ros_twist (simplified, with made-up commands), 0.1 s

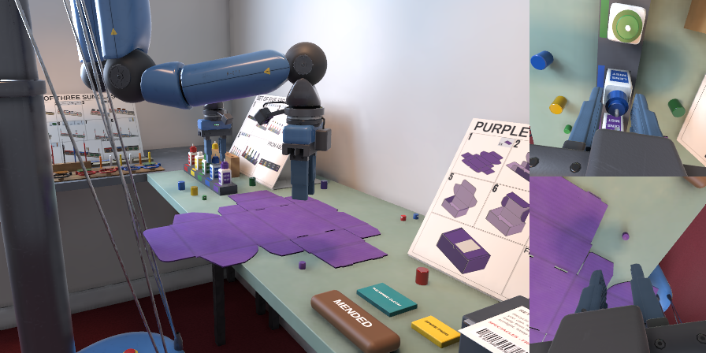R 337 -411 147, 0 0 -100, -77 -64 0, 30. L 401 202 90, 0 0 -100, 100 -9 0, 34. Base. Camera -81 -1070 366, 44 86 -24, 89 -46 -1

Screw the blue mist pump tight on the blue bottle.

right_twist: {linear: {x: 0.000, y: 0.000, z: 0.000}, angular: {x: 0.00, y: 0.00, z: 0.00}}
right_gripper: {position: 0.030}
left_twist: {linear: {x: 0.004, y: -0.001, z: -0.003}, angular: {x: 0.01, y: 0.00, z: 2.25}}
left_gripper: {position: 0.034}
cmd_vel: {linear: {x: 0.000, y: 0.000}, angular: {z: 0.00}}
